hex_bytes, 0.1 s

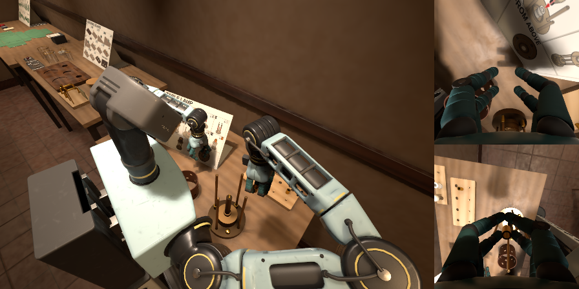R 146 536 325, 16 98 -8, -53 2 -85, 0, tips 19 -9 129, 19 4 128, -19 14 131, -19 -14 131. L -70 735 632, 0 100 0, 92 0 38, 25, tips 18 21 131, 19 -21 131, -19 -21 131, -19 21 131. Base. Camera 857, 2 72 69, 100 -2 0

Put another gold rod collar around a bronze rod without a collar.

7DD81585F800800800FFF800800800800800800800800800800800800800800800800800800C56800800800800800800800800800800800800800800800
